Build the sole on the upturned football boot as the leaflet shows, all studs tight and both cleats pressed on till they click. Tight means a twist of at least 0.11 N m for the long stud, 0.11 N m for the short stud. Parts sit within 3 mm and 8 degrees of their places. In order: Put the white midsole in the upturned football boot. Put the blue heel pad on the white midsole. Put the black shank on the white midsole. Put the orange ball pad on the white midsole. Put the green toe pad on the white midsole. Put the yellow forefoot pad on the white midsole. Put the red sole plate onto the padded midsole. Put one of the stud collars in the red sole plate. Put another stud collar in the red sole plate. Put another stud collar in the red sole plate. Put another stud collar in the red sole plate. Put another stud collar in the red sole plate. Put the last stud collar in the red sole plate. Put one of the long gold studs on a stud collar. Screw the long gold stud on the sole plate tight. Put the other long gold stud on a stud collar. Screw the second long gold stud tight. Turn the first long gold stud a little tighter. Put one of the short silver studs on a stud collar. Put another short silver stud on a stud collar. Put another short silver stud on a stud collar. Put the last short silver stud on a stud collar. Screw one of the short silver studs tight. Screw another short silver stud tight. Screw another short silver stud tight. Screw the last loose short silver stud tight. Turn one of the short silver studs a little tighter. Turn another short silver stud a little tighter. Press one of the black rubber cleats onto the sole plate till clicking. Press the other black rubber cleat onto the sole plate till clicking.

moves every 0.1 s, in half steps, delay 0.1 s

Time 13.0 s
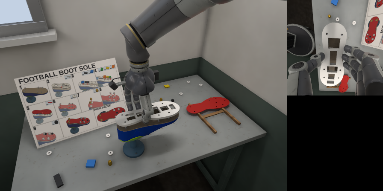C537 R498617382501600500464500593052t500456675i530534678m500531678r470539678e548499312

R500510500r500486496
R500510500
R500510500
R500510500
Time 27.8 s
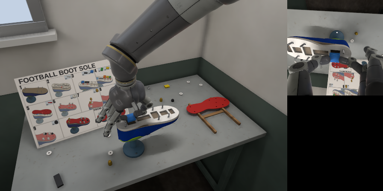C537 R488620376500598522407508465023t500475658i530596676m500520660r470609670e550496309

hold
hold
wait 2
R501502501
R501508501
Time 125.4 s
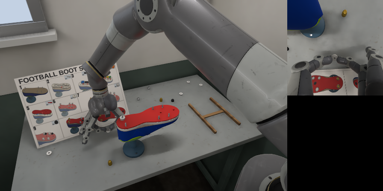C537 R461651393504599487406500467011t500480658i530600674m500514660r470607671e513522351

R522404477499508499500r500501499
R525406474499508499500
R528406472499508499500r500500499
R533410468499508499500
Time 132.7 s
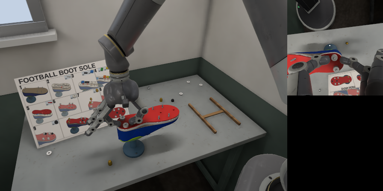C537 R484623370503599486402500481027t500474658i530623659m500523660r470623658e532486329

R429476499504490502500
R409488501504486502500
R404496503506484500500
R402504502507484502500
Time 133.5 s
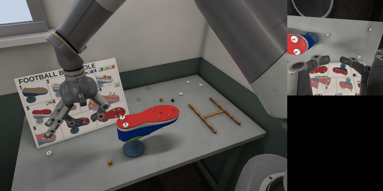C537 R448620370503600494407500463027t500474658i530623658m500523660r470623659e516496330

R413552503507484505500
R419556503507484505500
R422560503507484505500
R425564500508484506500
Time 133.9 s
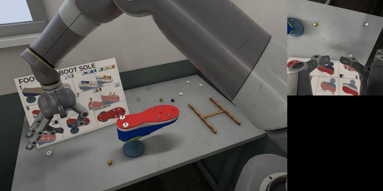C537 R429630371502600498412501452027t500474658i530623658m500523660r470623659e503511332

R428564500508484506500
R428566500505484506500
R430566503505484506500
R442560504505486506500
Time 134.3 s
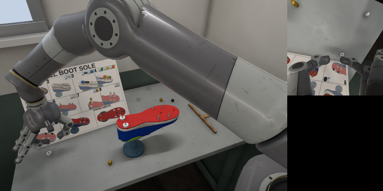C537 R413644371499600502419501442027t500474658i530623658m500523660r470623659e492529332

R452548503505490506500
R466532501504494504500
R480518502503496503500
R491508502
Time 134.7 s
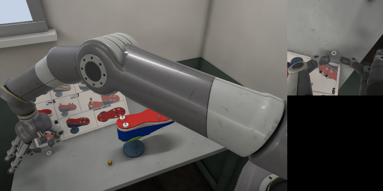C537 R402655371497600505424501435027t500474658i530623658m500523660r470623659e486544330

hold
R500500500
hold
hold
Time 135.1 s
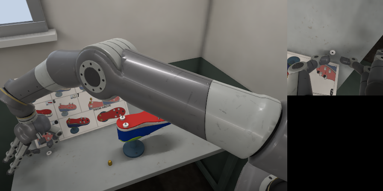C537 R401656371496600506424500435027t500474658i530623658m500523660r470623659e485546330

R506510500
R510522502
R510532502
R506532503
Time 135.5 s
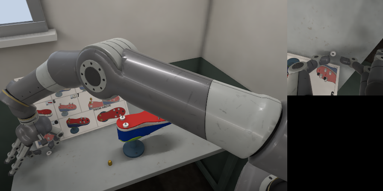C537 R402658371496600506424500435027t500474658i530623658m500523660r470623659e485546331

R503526503
R501516501
hold
R500502500
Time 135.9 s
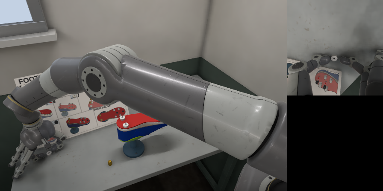C537 R403664372496600505424500435027t500474658i530623658m500523660r470623659e485550331

hold
hold
Rt500504500m500496500r500502498
Rt500505500m500495500
R499498501t500505500m500495500
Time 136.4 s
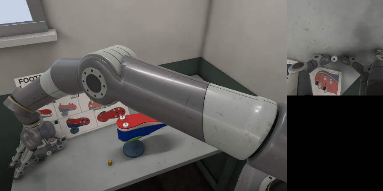C537 R403664372496600506424500435026t500474658i530623658m500523660r470623659e485550331

Rt500504500m500495500
Rt500503500m500495500
Rt500503500m500495500
Rt500504500m500495500
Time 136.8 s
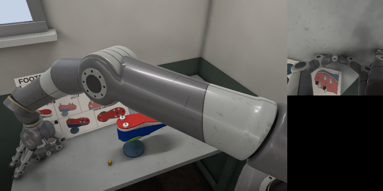C537 R402664372496600506424500435014t500479658i530623658m500516660r470622659e485550331

Rt500500499i500501499m500498499r500502498
Rt500501498i500498502m500496497r500499501
Rt500501498i500495504r500496503
Rt500503499i500493505m500495498r500494504
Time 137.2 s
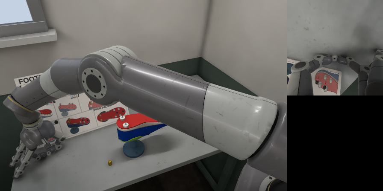C537 R402664372496600506424500435012t500480658i530622659m500515660r470621660e485550331

Ri500494505r500494504
R501502501500500500500t500504499i500494504r500492506
Ri500494505m500495498r500492505
Rt500504498i500492506m500494498r500492505
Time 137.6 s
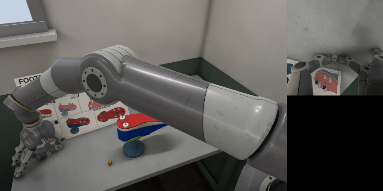C537 R402664372495600505424499435011t500480658i530617664m500514660r470613666e485550331

Rr500492505
Ri500492506m500494497r500492505
Rr500492505
Rr500492505
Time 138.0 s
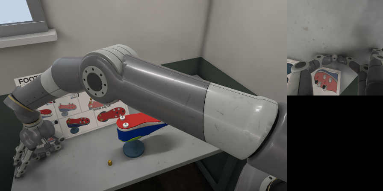C537 R402663371494600504424499435011t500480658i530614666m500514660r470608670e485550332

hold
Ri500494504r500492505
R506504503
R506492503r500494503
R508476503503504497500
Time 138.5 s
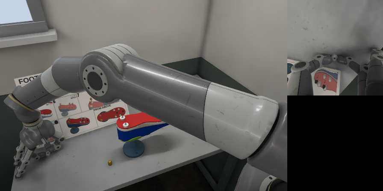C537 R402663371494600504424498435011t500480658i530613667m500514660r470606671e486549332

R524454505503518497500i500495503r500496502
R541434506501536499500i500495503r500496502
R563428510500550500500
R576428515499556499500i500496502r500497501
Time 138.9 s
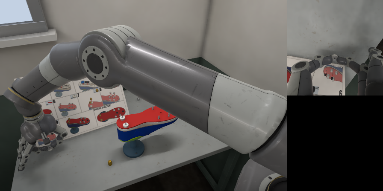C537 R407654373495600506416499446011t500480658i530606671m500514660r470599674e488537331

R580428514499560499500
R580426511499560499500i500497501r500498501
R580426514499560499500i500496502
R580430517497560497500
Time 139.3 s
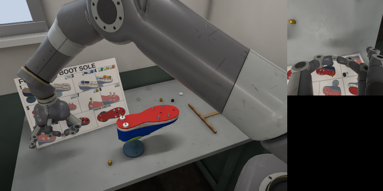C537 R424638376498600508401499488011t500480658i530602673m500514660r470596676e497515329

R584434516497560497500i500495502r500499500
R591436515500560497500
R595444516500560497500
R595452519499560499500i500498501
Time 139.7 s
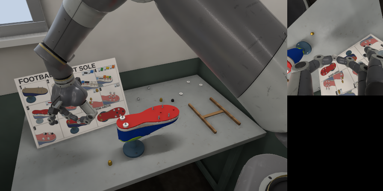C537 R443623379501600508406499533011t500480658i530596676m500514660r470594676e507500324

R595464519497560497500
R598470516497562497500
R601478517499560499500
R604486517499560499500
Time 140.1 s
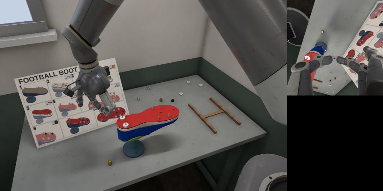C537 R464615383505600505431499572011t500480658i530595676m500514660r470595676e516490320

R607496520499560499500
R605504521499560499500
R604510520499560499500
R600512518499558499500
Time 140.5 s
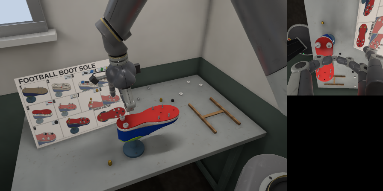C537 R487613387506600502471500596011t500480658i530594677m500514660r470595676e524484319

R590512516501550499500
R574512514501542499500
R551508508500528500500
R529506506499514499500
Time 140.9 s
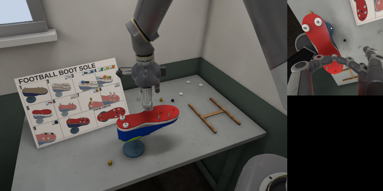C537 R507616391507600500510500600011t500480658i530594677m500514660r470595676e528483320

R514502504
hold
hold
hold
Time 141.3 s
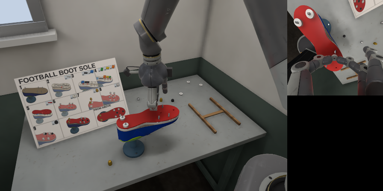C537 R511617392507600499516500599011t500480658i530594677m500514660r470595676e528483321

hold
R497502500
R494504503
R493506504
R493508504
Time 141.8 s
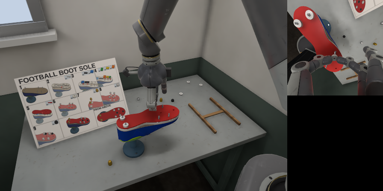C537 R510617392507600499516500599011t500480658i530594677m500514660r470595676e528483322

R494508503
R499508501
R500508500
R501510501
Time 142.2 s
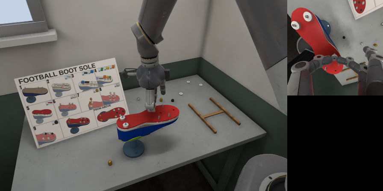C537 R509619392507600499516500599011t500480658i530594677m500514660r470595676e527485323

R501512501
R500512500
R500512500
R501512501
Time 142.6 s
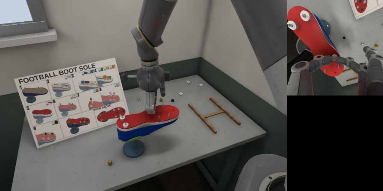C537 R509622393507600499516500599011t500480658i530594677m500514660r470595676e526486324

R500508503
hold
R500500500
hold
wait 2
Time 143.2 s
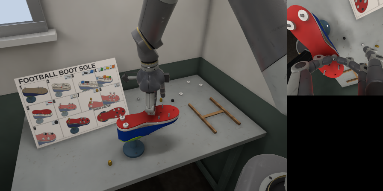C537 R509623393507600499516500599011t500480658i530594677m500514660r470595676e525486325

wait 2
Rt500503499m500496498
Rt500501500m500499500
Rt500499500m500501500
Rt500497500m500503500
Rt500496500m500504500
Rt500494500i500504498m500508500r500504498
Ri500516491m500508500r500515492
Rt500497500i500517491r500520489
Rt500499500i500516490m500503500r500520488
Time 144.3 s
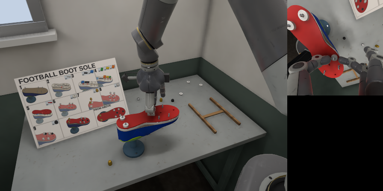C537 R509623393507600499516500599021t500476658i530596676m500519660r470596675e525486325

Ri500515489r500515489
Ri500513490r500510492
hold
Ri500505496r500505496
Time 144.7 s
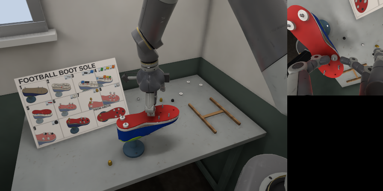C537 R509623393507600499516500599027t500474658i530620661m500524660r470619662e525486325

Rr500503497
hold
R503496503
R507482510r500501499
